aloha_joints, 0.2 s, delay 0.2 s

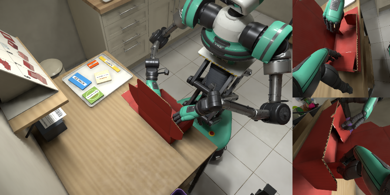R joints 27 36 -29 116 45 -54 -42, 532 -89 872, 56 -1 -83, 28 95 17, 0, tips 15 39 123, 20 52 125, 4 51 125, -12 52 120, -28 49 109. L joints 46 36 -33 110 63 -89 -16, 476 117 903, -5 13 -99, -47 87 14, 96, tips 15 10 123, 21 -103 125, 4 -104 125, -13 -104 122, -28 -102 104. Torso joints 233. Base. Camera 965 362 1785, -41 -44 -80, -71 70 -3
[0.803, 0.634, -0.579, 1.916, 1.105, -1.560, -0.285, 1.00, 0.015, 0.010, 0.123, 0.021, -0.103, 0.125, 0.004, -0.104, 0.125, -0.013, -0.104, 0.122, -0.028, -0.102, 0.104, 0.477, 0.622, -0.511, 2.018, 0.784, -0.951, -0.731, 0.00, 0.015, 0.039, 0.123, 0.020, 0.052, 0.125, 0.004, 0.051, 0.125, -0.012, 0.052, 0.120, -0.028, 0.049, 0.109, 0.233, 0.000, 0.000, 0.000]

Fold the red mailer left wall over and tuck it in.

[0.880, 0.593, -0.583, 1.661, 1.320, -1.587, -0.794, 1.00, 0.015, 0.010, 0.123, 0.021, -0.103, 0.125, 0.004, -0.104, 0.125, -0.014, -0.103, 0.122, -0.028, -0.102, 0.104, 0.480, 0.616, -0.520, 1.997, 0.791, -0.949, -0.740, 0.00, 0.019, 0.058, 0.115, 0.019, 0.028, 0.112, 0.004, 0.048, 0.124, -0.012, 0.052, 0.120, -0.028, 0.049, 0.109, 0.233, 0.000, 0.000, 0.000]
